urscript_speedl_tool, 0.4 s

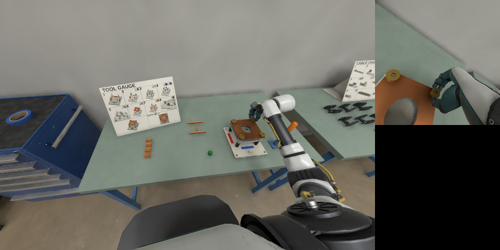R 391 539 525, 0 100 0, 4 0 100, 19, tips 13 28 124, 24 62 125, 6 62 125, -10 40 59, -21 40 53. Base. Head -12 48. Camera 1502, 0 75 66, 100 0 0

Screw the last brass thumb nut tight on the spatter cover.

speedl(in_tool([-0.002, 0.000, 0.000, -0.01, 0.00, 2.05]), a=5)
rq_move(244)
set_thumb([0.004, 0.001, -0.001])
set_index([0.000, 0.000, 0.000])
set_middle([0.000, 0.000, 0.000])
set_ring([0.000, 0.002, -0.003])
set_little([-0.001, 0.003, -0.004])
set_base([0.000, 0.000, 0.000])
set_head([0.00, 0.00])
